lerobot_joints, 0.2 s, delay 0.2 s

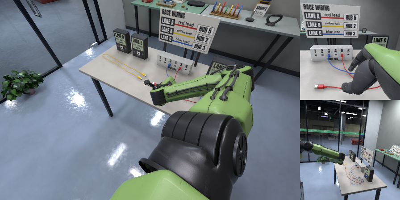R joints -35 74 124 -99 157, 340 -544 148, 48 -41 -78, -30 -91 29, 20, tips 15 22 125, 15 71 126, 6 43 74, -10 40 66. Torso joints 729. Base. Head -54 52. Camera 94 -61 677, 36 -50 -78, -81 -58 0
{"j1.pos": -35.3, "j2.pos": 73.9, "j3.pos": 123.7, "j4.pos": -98.9, "j5.pos": 157.1, "grip.pos": 21, "thumb_x.pos": 15.2, "thumb_y.pos": 22.4, "thumb_z.pos": 124.7, "index_x.pos": 14.9, "index_y.pos": 71.3, "index_z.pos": 125.7, "middle_x.pos": 6.1, "middle_y.pos": 43.0, "middle_z.pos": 73.5, "ring_x.pos": -10.1, "ring_y.pos": 39.9, "ring_z.pos": 65.5, "t1.pos": 728.8, "forward.pos": 0.0, "left.pos": 0.0, "turn_left.pos": 0.0, "pan.pos": -54.3, "tilt.pos": 51.6}

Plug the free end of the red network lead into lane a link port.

{"j1.pos": -39.6, "j2.pos": 77.1, "j3.pos": 112.5, "j4.pos": -80.0, "j5.pos": 160.8, "grip.pos": 20, "thumb_x.pos": 15.1, "thumb_y.pos": 22.5, "thumb_z.pos": 124.7, "index_x.pos": 14.8, "index_y.pos": 70.8, "index_z.pos": 125.6, "middle_x.pos": 6.0, "middle_y.pos": 43.3, "middle_z.pos": 73.0, "ring_x.pos": -10.1, "ring_y.pos": 39.9, "ring_z.pos": 65.6, "t1.pos": 728.8, "forward.pos": 0.0, "left.pos": 0.0, "turn_left.pos": 0.0, "pan.pos": -54.3, "tilt.pos": 51.6}
